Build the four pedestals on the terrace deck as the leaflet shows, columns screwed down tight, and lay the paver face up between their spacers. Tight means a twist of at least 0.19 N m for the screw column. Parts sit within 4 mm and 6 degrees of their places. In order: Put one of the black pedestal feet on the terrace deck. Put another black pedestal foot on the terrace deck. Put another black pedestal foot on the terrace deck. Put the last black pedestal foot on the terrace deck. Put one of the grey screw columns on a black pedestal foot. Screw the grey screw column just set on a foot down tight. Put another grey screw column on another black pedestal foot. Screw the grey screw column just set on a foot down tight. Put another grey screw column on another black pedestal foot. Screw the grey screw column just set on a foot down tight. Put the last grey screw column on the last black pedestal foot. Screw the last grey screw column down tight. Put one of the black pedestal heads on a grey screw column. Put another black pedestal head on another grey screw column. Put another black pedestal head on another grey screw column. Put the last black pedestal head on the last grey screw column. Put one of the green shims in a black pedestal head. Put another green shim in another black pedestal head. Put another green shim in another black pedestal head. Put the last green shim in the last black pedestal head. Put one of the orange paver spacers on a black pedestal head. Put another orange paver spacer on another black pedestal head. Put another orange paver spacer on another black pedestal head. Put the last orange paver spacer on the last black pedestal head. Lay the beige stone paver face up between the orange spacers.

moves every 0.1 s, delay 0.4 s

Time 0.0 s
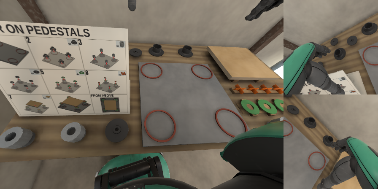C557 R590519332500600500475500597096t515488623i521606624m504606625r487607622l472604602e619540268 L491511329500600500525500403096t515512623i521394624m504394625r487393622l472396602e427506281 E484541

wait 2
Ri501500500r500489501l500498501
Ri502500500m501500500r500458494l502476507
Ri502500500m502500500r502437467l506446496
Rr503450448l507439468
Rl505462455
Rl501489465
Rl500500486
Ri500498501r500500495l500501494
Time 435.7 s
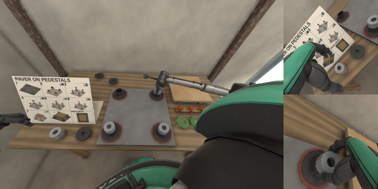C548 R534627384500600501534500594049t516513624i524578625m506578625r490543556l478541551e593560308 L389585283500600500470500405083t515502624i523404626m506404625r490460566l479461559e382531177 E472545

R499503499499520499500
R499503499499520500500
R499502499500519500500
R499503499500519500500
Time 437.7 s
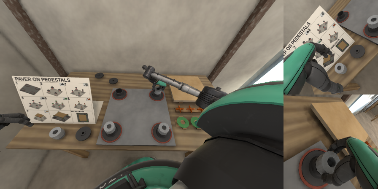C548 R534627384500600500592500539054t513511624i525580625m507580625r490543556l478541551e573571315 L389585283500600500470500405083t515502624i523404626m506404625r490460566l479461559e382531177 E472545

Rt501495500i499506500m500507500r500499504
Rr500499506l500500502
Rr500499505l500501503
Rr500498503
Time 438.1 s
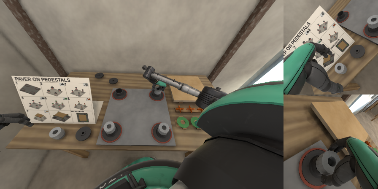C548 R534627384500600500592500539065t514506624i525586625m507586626r490542557l478540552e573571315 L389585283500600500470500405083t515502624i523404626m506404625r490460566l479461559e382531177 E472545

Rr500500502l501500502
Rr500500501l501500501
R500499500
R500498500l500499501
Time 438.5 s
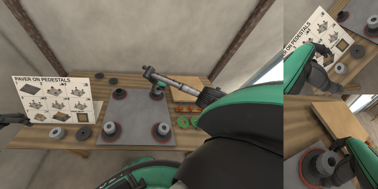C548 R534627384500600500592500539077t514501624i524592625m507592625r490541564l478539556e573571315 L389585283500600500470500405083t515502624i523404626m506404625r490460566l479461559e382531177 E472545

hold
R500498500
hold
hold
hold
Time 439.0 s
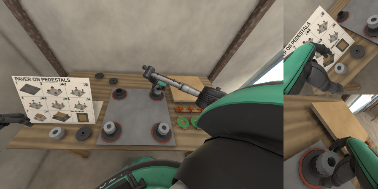C548 R534627384500600500592500539077t515501624i524592625m507592625r490540566l479539559e573571315 L389585283500600500470500405083t515502624i523404626m506404625r490460566l479461559e382531177 E472545

R500500500500497500500
R500500500500493500500
R501500500500487500500
R501500499500481500500
R500500499500477500500
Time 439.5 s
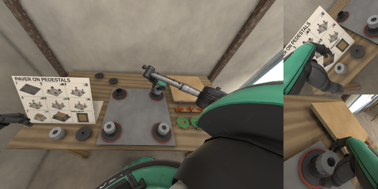C548 R534627384500600500592500539077t515501624i524592625m507592625r490540566l479539559e573571315 L389585283500600500470500405083t515502624i523404626m506404625r490460566l479461559e382531177 E472545

R500500500500474500500
R500500500500472500500
R500499500500472501500
R500499500500473501500
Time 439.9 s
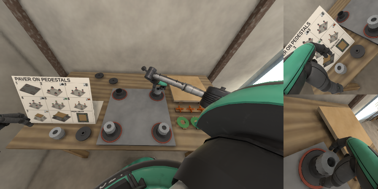C548 R535627384500600500583500555077t515501624i524592625m507592625r490540566l479539559e577570314 L389585283500600500470500405083t515502624i523404626m506404625r490460566l479461559e382531177 E472545

R500500500500473500500
R500500500500475500500e518482495
R501500500500479501500
R500499500500485501500
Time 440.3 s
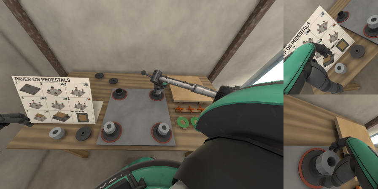C548 R534627384500600500555500583077t515501624i524592625m507592625r490540566l479539559e587565310 L389585283500600500470500405083t515502624i523404626m506404625r490460566l479461559e382531177 E472545

R500500500500490501500
hold
R501499500501499500500
hold
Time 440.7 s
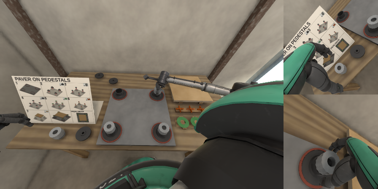C548 R534627384501600500522500598077t515501624i524592625m507592625r490540566l479539559e595558308 L389585283500600500470500405083t515502624i523404626m506404625r490460566l479461559e382531177 E472545

R500500500500500500500
hold
hold
Rt500503500i500496500m499497500
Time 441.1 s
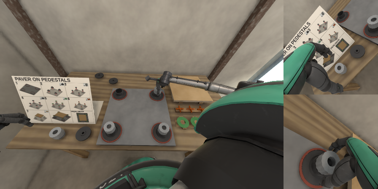C548 R534627384500600500513500599077t515501624i524592625m507592625r490540566l479539559e596556307 L389585283500600500470500405083t515502624i523404626m506404625r490460566l479461559e382531177 E472545

Rt500505500i500494500m499495500
Rt500505500i500494500
Rt500505500i500494500m500495500
Rt500505500i500494500m500495500
Rt500505500i500495500m500495500
Rt500505500i500495500m500495500
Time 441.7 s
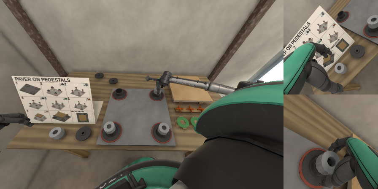C548 R534627384500600500513500599071t515503624i524589625m506590626r490540566l479539559e596556307 L389585283500600500470500405083t515502624i523404626m506404625r490460566l479461559e382531177 E472545

Rt500505500i500495500m500495500
Rt500504500i499500500m500495500
Rt501500500i499500500m500499500
Rt501512499i499494499m500495498r500500499l500500499
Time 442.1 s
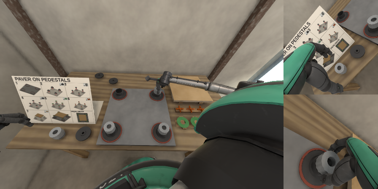C548 R534627384500600500513500599059t515509624i524582625m506584626r490540566l479539559e596556307 L389585283500600500470500405083t515502624i523404626m506404625r490460566l479461559e382531177 E472545

Rt502525496i499487498m500489497r500500497l501500498
Rt502534492i499482497m500484495l501501497
Rr500500497
Rt502533492i499481497m500483496r500500497l501500497
Rr500500497l500500498
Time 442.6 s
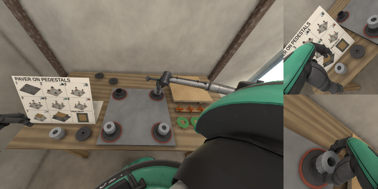C548 R534627384500600500513500599052t515513624i523580625m506580625r490540565l478539559e596556307 L389585283500600500470500405083t515502624i523404626m506404625r490460566l479461559e382531177 E472545

Rr500500497l500500498
Ri498482497r500500497l500500498
R500501500
R500502500r500501498l500501498
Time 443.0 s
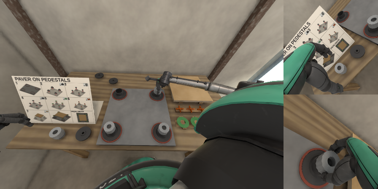C548 R534627384500600500513500599050t515514624i524579625m506579625r490540562l479539555e596556307 L389585283500600500470500405083t515502624i523404626m506404625r490460566l479461559e382531177 E472545

R500504500
R500506499
R500508499t503534492r499501499l500501499
R500509499
hold
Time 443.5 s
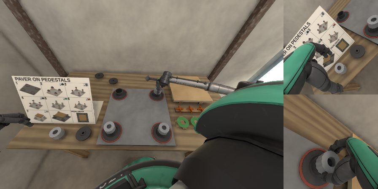C548 R534627384500600500513500599050t515514624i524579625m506579625r490540558l479540553e596556307 L389585283500600500470501405083t515502624i523404626m506404625r490460566l479461559e382531177 E472545

Rr500501499
hold
hold
R501508499499502500500
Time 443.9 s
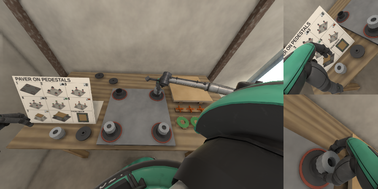C548 R534627385500600501513499599050t515514624i524578625m506579625r490541557l478541551e596557308 L389585283500600501470501405083t515502624i523404626m506404625r490460566l479461559e382531178 E472545

R501508499499504500500
R500508499499507500500
R501508499499509500500
R501509499499512500500
R501509499499514499500t508533492r500501499
R501509499499515499500
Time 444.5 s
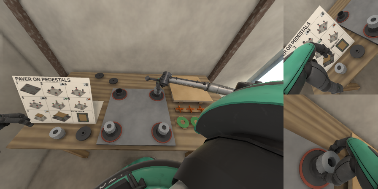C548 R534627384500600501516499599050t514514624i524578625m506579625r490542556l478541551e596557308 L389585283500600501470501405083t515502624i523404626m506404625r490460566l479461559e382531178 E472545

R501509499499515500500
R501509499499515500500t510534492
R501509499499515499500
R501509498499515499500t511534492i497484497
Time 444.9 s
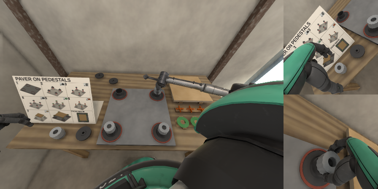C548 R534627385500600501531499595050t511514624i525578625m507579625r490542556l478541551e593560309 L389585283500600501470501405083t515502624i523404626m506404625r490460566l479461559e382531178 E472545

R501509498499515500500
R501509499499515500500
R501508499499515500500
R501508499499515499500t512534491e487506505
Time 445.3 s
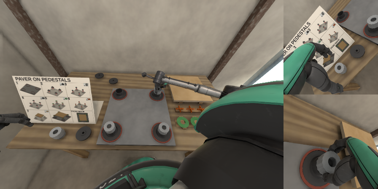C548 R534627385500600501550499587050t511514624i525577625m507579625r490543556l478541551e588564310 L389585283500600501470501405083t515502624i523404626m506404625r490460566l479461559e382531178 E472545

R501509499499515499500
R500509499499515500500
R501508499499515500500
R501508499499515500500
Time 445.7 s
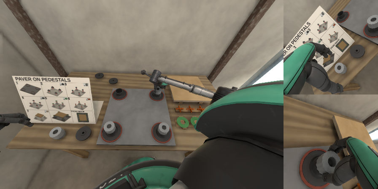C548 R534627385499600501566499575050t513514624i524578625m507579625r490543556l478541551e584568312 L389585283500600501470501405083t515502624i523404626m506404625r490460566l479461559e382531178 E472545

R500508499499515500500
R500508499498513500500
R500508499498511500500t506534492i498482497m499484496
R500508499499509500500
